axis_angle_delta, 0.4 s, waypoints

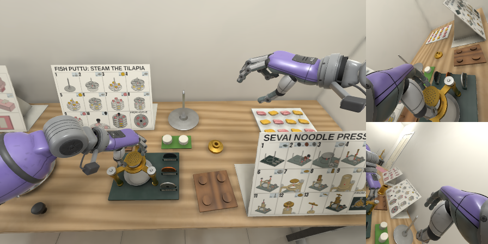R 449 -183 362, 32 38 -87, 56 66 50, 60, tips 15 10 124, 24 85 125, 7 85 125, -10 40 66. L 370 161 149, 0 0 -100, -70 71 0, 49, tips 15 -12 124, 24 -76 125, 6 -76 125, -10 -41 59. Base. Head 0 48. Camera 98 0 621, 67 0 -74, 0 -100 0

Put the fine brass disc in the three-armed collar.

right position: 0.0 0.0 0.0; gripper: 5.9; index: 0.0 0.0 0.0; ring: 0.0 0.0 0.0
left position: 0.2 0.6 -0.4; rotation: 0.39 -0.24 0.89 0.5; gripper: 3.4; thumb: 0.0 -0.7 -0.1; index: -0.1 0.3 -0.1; middle: 0.0 0.2 0.0; ring: 0.0 0.0 0.0
base: 0.0 0.0 0.0
head: 0.0 -0.1
